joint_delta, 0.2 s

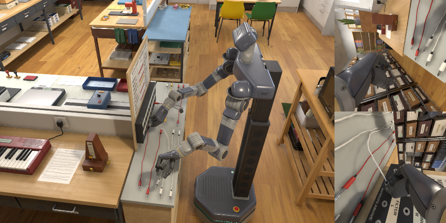R joints 9 41 -59 83 30 -49 -51, 566 92 105, 70 -1 -71, 1 100 0, 0, tips 16 36 124, 16 57 125, 7 44 65, -10 41 57, -22 41 52. L joints 55 29 -4 103 25 -80 -79, 443 563 190, 25 66 -71, -93 36 0, 13, tips 16 -27 124, 16 -66 125, 7 -43 74, -9 -40 66, -22 -39 60. Torso joints 665. Base. Camera 316 1390 1222, 9 -79 -61, -99 -11 -1

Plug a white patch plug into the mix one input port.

R495514507472511516489500t502529487i506472485m500501498r500500500l500500499 L498502499495498503501500t500500500i500500500m500500500l501500500 B500500500
